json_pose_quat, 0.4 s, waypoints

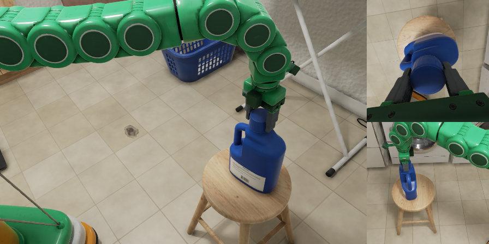R 857 284 717, 1 -1 -100, 73 -68 1, 57. Camera 770 -301 1309, -15 68 -71, 99 12 -8
{"arm": {"position": [0.857, 0.284, 0.717], "rotation": [0.006, 0.916, 0.400, 0.005], "gripper": 0.057}}

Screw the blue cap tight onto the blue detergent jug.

{"arm": {"position": [0.856, 0.284, 0.717], "rotation": [0.004, 0.917, 0.399, 0.004], "gripper": 0.074}}
